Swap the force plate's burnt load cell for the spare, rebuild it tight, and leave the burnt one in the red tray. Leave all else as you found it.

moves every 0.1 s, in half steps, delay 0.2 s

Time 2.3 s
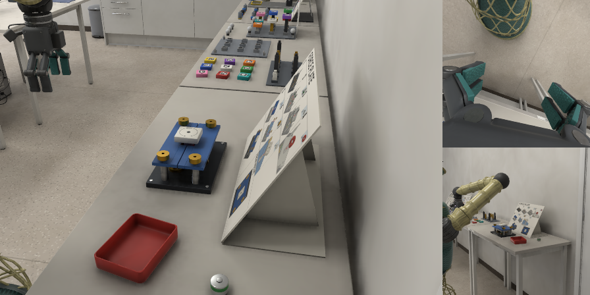C530 R393595490500600499507501600112e417514376

R638500500500570503500e508514485
R655502490500580503500e508514482
R671504474500588500500e509516479
R677506458499590498500e507516478
R675506446497588497500e507514478
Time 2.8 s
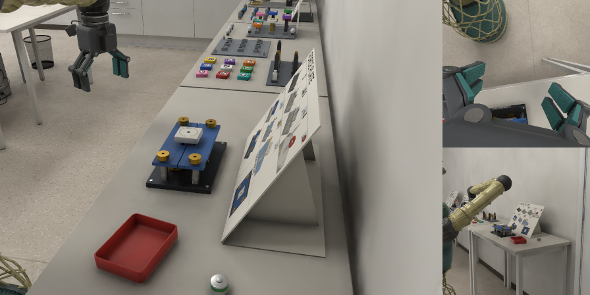C530 R428595490496600501566502575112e420518372

R665506437499584496500e506512479
R647508431499576496500e504512480
R626506431497566497500e504512483
R599504441496554495500
R568504457498538494500
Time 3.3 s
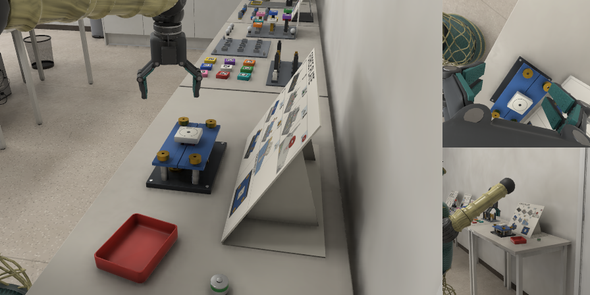C530 R472597473498600501600502507112e422523366

R536500474499520496500
R514498488
hold
R500500503499500498500
hold
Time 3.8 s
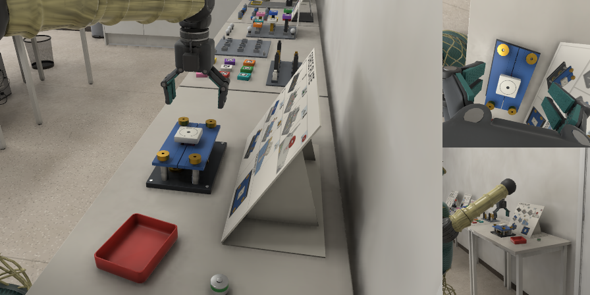C530 R485598465499600500598501483112e423524364

R497502497500500500464
R489512475
R479524455
R478540450
R483550465
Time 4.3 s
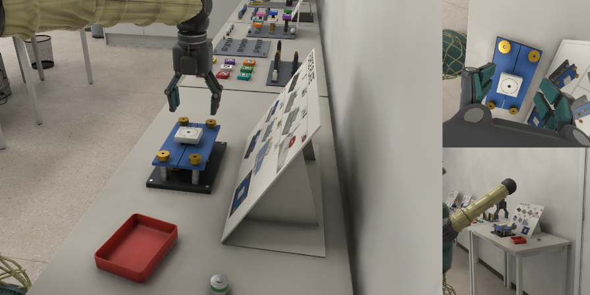C530 R484600462500600500598500482076e422524362

R491548484500500500500
R499538496
R499520498
hold
R500500500
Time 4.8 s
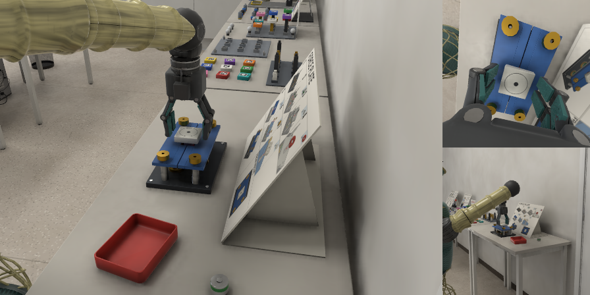C530 R481611455500600500598500483076e422527353

R498500501500500500472
hold
hold
hold
hold
hold
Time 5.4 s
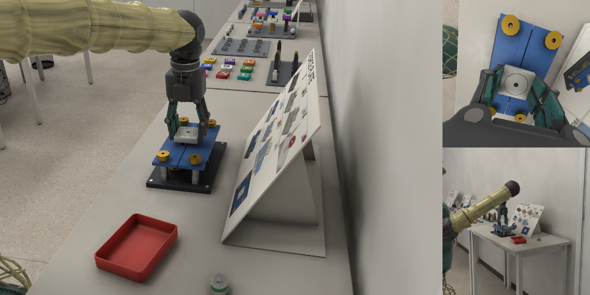C530 R480611455500600500598500482056e422527353

hold
R500500500500500500490
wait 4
R500490500
R500482500
R500476500
